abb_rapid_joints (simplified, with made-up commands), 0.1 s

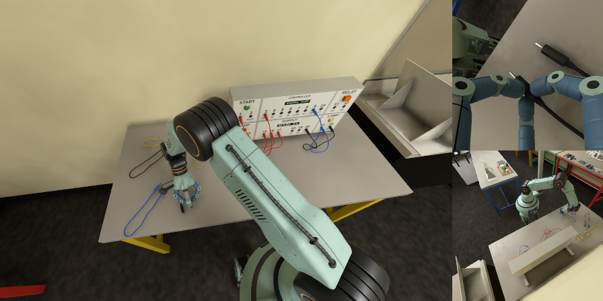R joints -36 59 85 14 66 17, 306 314 35, -57 -11 -81, 80 16 -58, 10, tips 0 -12 131, 12 5 132, -12 5 132. Torso joints 320. Base. Head -9 54. Camera 40 199 762, 58 -9 -81, -15 -99 0
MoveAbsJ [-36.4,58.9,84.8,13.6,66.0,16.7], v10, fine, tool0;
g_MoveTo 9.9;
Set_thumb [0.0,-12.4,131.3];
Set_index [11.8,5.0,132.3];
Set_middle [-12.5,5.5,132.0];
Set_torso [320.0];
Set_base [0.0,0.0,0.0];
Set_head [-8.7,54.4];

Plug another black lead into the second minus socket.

MoveAbsJ [-35.5,55.7,87.7,15.0,65.4,17.5], v150, fine, tool0;
g_MoveTo 0.0;
Set_thumb [0.0,-11.4,131.3];
Set_index [5.4,3.9,128.3];
Set_middle [-6.0,3.5,128.0];
Set_base [0.2,0.0,0.0];
Set_head [-8.5,54.3];
